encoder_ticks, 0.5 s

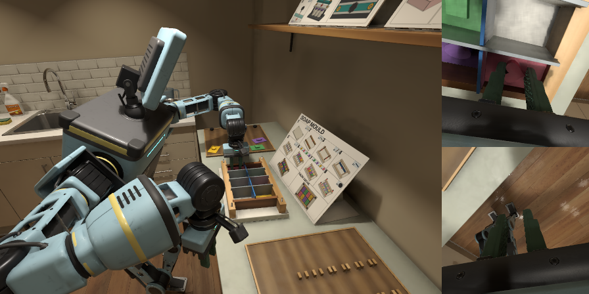R joints 153 69 -112 115 -73 96 58, 420 -360 200, 0 0 -100, -24 -97 0, 22. L joints 120 44 -96 118 91 -86 -3, 434 177 75, 0 0 -100, -97 -23 0, 26. Torso joints 416. Base. Camera 519 -677 674, -15 86 -49, 99 15 -4
3784,2834,773,3358,1217,3143,2713,22,3410,2551,957,3392,3085,1071,2017,26,416,0,0,2048

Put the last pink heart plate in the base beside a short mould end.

3784,2834,773,3358,1217,3143,2713,22,3395,2551,951,3391,3067,1081,2018,1,416,0,0,2048
